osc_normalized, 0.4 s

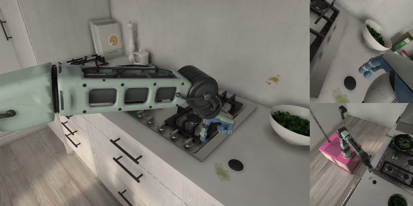R 869 -275 154, 0 0 -100, 94 -34 0, 68, tips 13 -1 104, 20 80 105, 5 80 105, -9 34 56, -18 33 51. Camera 420 -465 540, 61 60 -52, 70 -71 0

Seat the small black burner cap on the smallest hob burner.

[0.145, -0.112, -0.081, 0.000, 0.000, 0.000, -0.69, 0.000, 0.000, 0.000, 0.000, 0.000, 0.000, 0.000, 0.000, 0.000, 0.000, 0.000, 0.000, 0.000, 0.000, 0.000]
